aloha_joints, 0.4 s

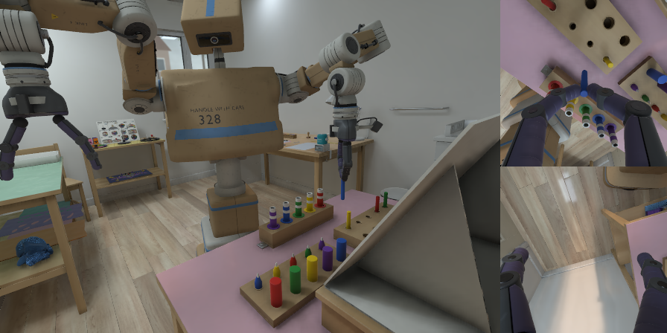R joints 127 -14 105 91 84 33 106, 398 -403 269, 0 0 -100, 0 100 0, 126, tips 0 -74 146, 0 74 147. L joints 118 30 -115 106 -73 18 -41, 394 243 163, 0 1 -100, 91 -42 0, 5, tips 0 11 145, 0 -10 146. Torso joints 454. Base. Camera 940 -156 364, -94 25 -25, 27 96 -6
[2.062, 0.524, -2.013, 1.843, -1.275, 0.318, -0.720, 0.04, 0.000, 0.011, 0.145, 0.000, -0.010, 0.146, 2.215, -0.253, 1.836, 1.596, 1.463, 0.584, 1.847, 1.00, 0.000, -0.074, 0.146, 0.000, 0.074, 0.147, 0.454, 0.000, 0.000, 0.000]

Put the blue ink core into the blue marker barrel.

[2.095, 0.262, -1.971, 1.828, -1.197, 0.391, -0.455, 0.00, 0.000, 0.004, 0.142, 0.000, 0.002, 0.141, 2.214, -0.253, 1.836, 1.598, 1.462, 0.583, 1.845, 1.00, 0.000, -0.074, 0.146, 0.000, 0.074, 0.147, 0.455, 0.000, 0.000, 0.000]
